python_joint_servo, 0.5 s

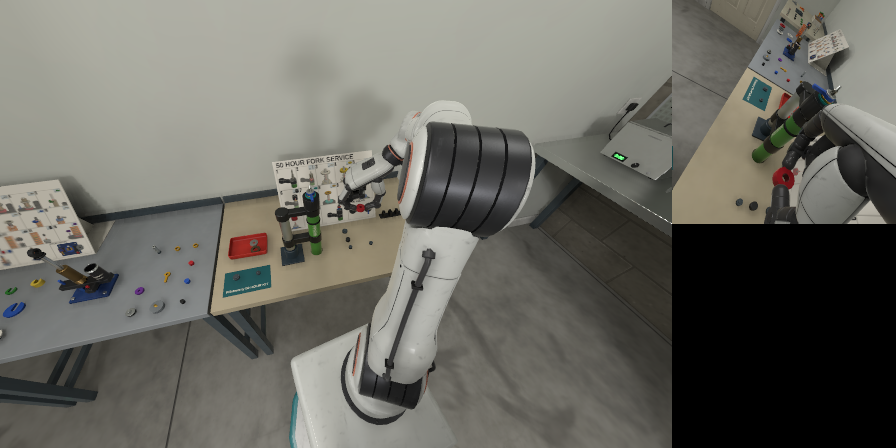R joints 36 9 104 8 95 -145, 485 -160 998, 1 -1 -100, 36 93 -1, 12, tips 24 43 155, 25 88 157, 9 64 89, -15 61 79, -31 60 72. Torso joints 455. Base. Head -23 48. Camera 14 125 1521, 62 -26 -74, -39 -92 0
arm.servo_j([0.633, 0.162, 1.818, 0.132, 1.653, -2.533])
arm.gripper.move(0.012)
arm.move_thumb(0.024, 0.043, 0.155)
arm.move_index(0.025, 0.088, 0.157)
arm.move_middle(0.009, 0.064, 0.089)
arm.move_ring(-0.015, 0.061, 0.079)
arm.move_little(-0.031, 0.060, 0.072)
torso.move(0.455)
base.move(0.000, 0.000, 0.000)
head.move(-0.398, 0.830)

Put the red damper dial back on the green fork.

arm.servo_j([0.505, 0.088, 1.638, 0.057, 1.843, -2.362])
arm.gripper.move(0.000)
arm.move_thumb(0.025, 0.048, 0.152)
arm.move_index(0.026, 0.082, 0.154)
arm.move_ring(-0.015, 0.062, 0.079)
arm.move_little(-0.030, 0.059, 0.072)
